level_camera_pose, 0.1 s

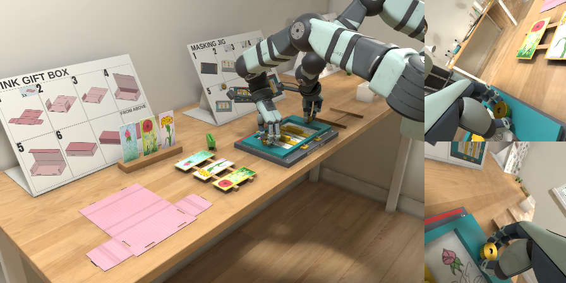R 323 484 1204, 0 100 0, 55 0 83, 25, tips 14 20 104, 21 58 105, 5 57 105, -8 36 47. L 159 483 1033, 0 100 0, -45 0 89, 26, tips 13 -20 104, 21 -59 105, 5 -58 105, -8 -35 47. Base. Camera 531, 0 43 90, 100 0 0
R581621551500600500555500583025t500500500i500500500m500500500r500500500 L540621508500600500455500589026t500500500i500500500m500500500r500500500 B500500500

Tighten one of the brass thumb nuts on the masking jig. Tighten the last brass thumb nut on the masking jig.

R580621551500600500521500598028t500498500i500502500m500502500 L540621508500600500425500567028t501502500i500498500m500498500r500499500
